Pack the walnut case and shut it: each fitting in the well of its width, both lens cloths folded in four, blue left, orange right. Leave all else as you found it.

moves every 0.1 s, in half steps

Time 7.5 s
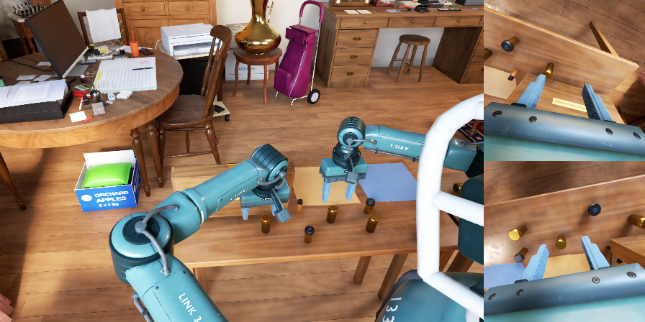C536 R570664425500600500401500487058e638609393 L514657403496595531401501483065e467599328

R516566554502514501500 L529574581516512502494
R511552537 L529570577516512504500
R508536523500504500500 L524564568516512504500
R504520510 L517550553512508503500
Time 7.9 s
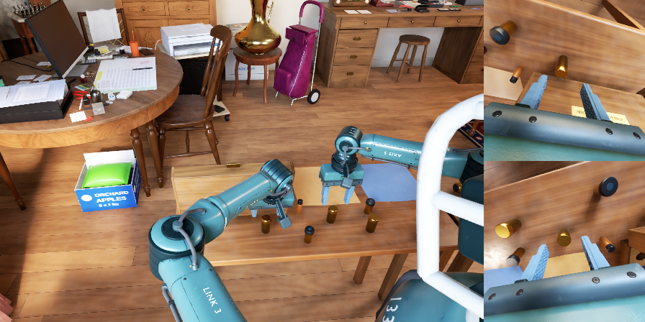C536 R572674432500600499400500492058e636614393 L520671418496591541400500491059e476608335

R501514503 L509536536
L505522519
L502516510503500499503
L500508504
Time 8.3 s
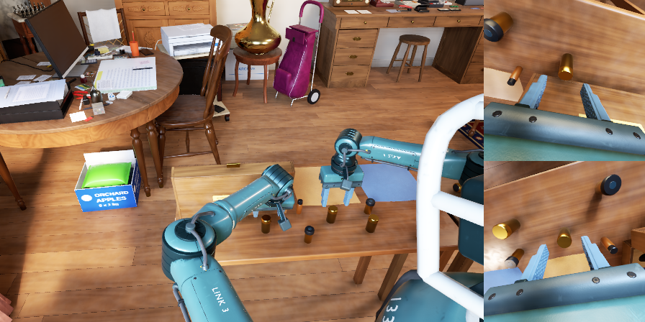C536 R572676432500600500400500492058e636615393 L521675422497590542400500492062e481612338

L499502502500500500500
L500500500500500500496
hold
L500500500
hold
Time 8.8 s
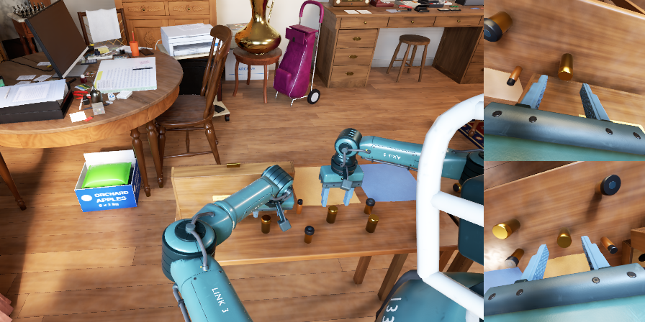C536 R572676432500600500400500492058e636615393 L520675422497590542400500492058e481612338

hold
hold
R500522504500500500489 L500520504500500500489
R501540509500500500483 L500540506500500500484
R501548507 L500548506
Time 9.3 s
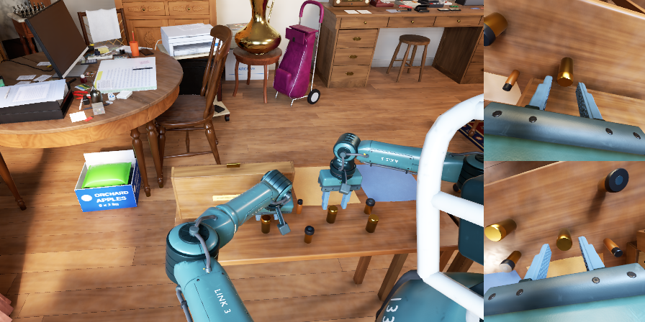C536 R572680433500600499400500492049e635616393 L520680423497591542400500492043e482615338

R501538503500500500490 L498538506500500500497
R502528501 L499528502
R501518498 L500518500
R500510500 L502510501
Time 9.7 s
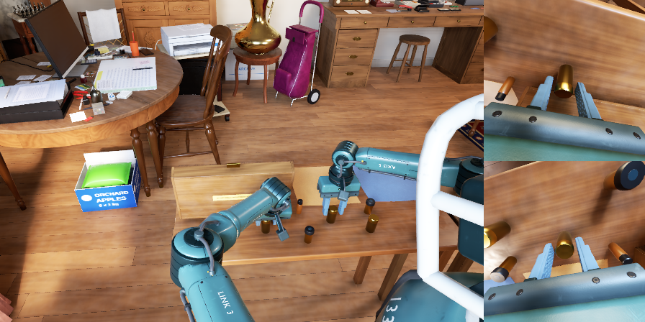C536 R573686433500600499400500492039e634619393 L520686424497591542400500492040e483618338

hold
R500500500 L500500500
R500498500500500500481 L500498500500500500481
hold
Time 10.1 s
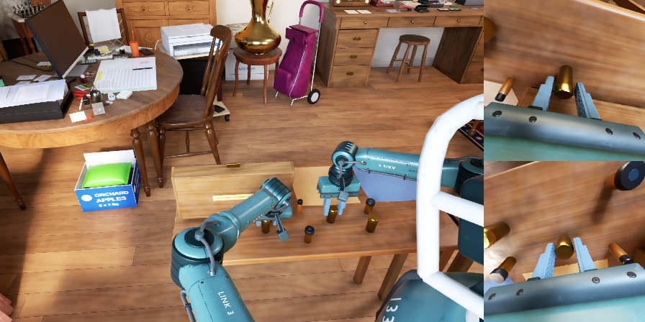C536 R573686433500600499400500492029e634619393 L520686424497591542400500492033e483618338

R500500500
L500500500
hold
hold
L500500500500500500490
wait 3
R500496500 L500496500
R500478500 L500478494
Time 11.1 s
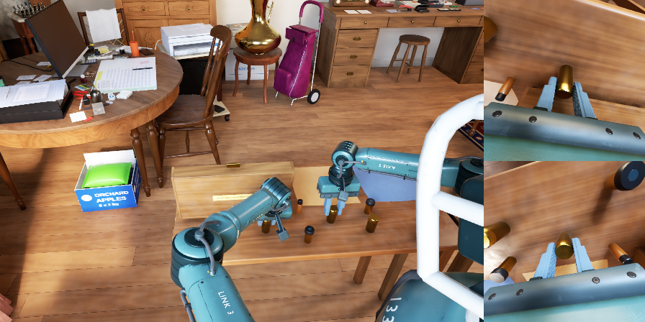C536 R573686433500600499400500492028e634619393 L520686424497591542400500492029e483618338

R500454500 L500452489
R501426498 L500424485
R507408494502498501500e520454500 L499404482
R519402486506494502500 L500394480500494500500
